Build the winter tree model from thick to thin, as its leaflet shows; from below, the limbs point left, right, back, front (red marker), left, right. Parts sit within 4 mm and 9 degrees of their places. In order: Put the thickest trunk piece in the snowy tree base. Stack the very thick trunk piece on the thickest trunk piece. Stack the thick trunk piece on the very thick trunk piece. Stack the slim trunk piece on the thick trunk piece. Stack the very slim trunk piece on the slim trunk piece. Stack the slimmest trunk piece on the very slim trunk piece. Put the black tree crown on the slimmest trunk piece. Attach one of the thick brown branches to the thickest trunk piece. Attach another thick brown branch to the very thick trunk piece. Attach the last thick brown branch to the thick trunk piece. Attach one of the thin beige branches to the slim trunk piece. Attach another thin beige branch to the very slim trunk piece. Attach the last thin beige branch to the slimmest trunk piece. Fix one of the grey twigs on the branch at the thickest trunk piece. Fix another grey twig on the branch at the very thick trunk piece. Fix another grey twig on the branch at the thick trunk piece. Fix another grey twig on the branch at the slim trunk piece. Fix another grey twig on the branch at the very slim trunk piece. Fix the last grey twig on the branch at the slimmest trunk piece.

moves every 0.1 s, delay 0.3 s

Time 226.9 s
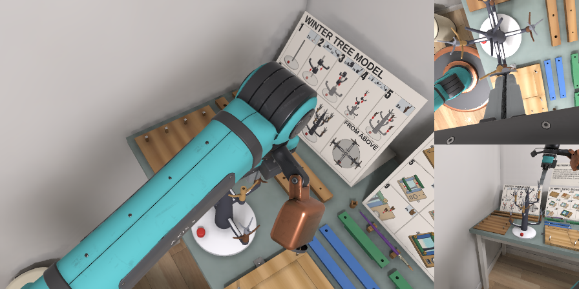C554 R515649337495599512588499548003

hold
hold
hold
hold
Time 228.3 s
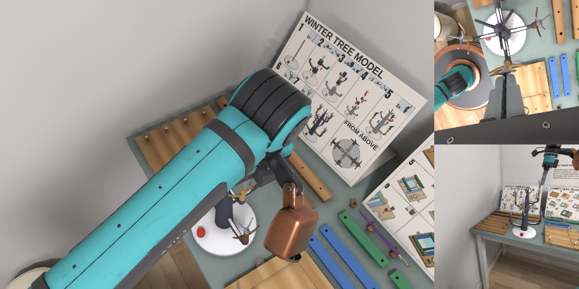C554 R513650335494599512588499548003

hold
hold
R500499499
hold
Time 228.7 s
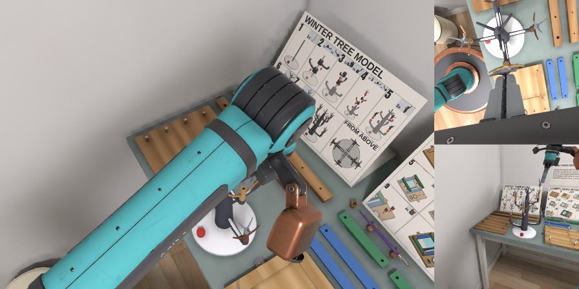C554 R514647335494599516587497549003

hold
R500500499
R500502499500501501500
R500504499
R500505499
R499506499
R499506498
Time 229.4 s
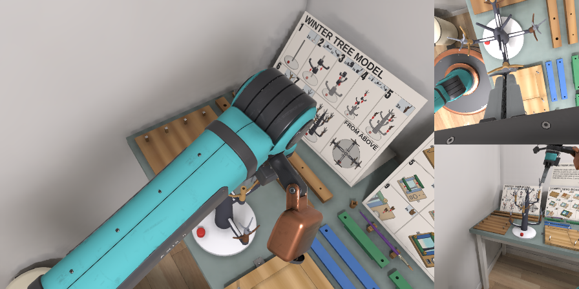C554 R514647336494598517587497549003

R499506498
R499506499
R499505500
R499503500
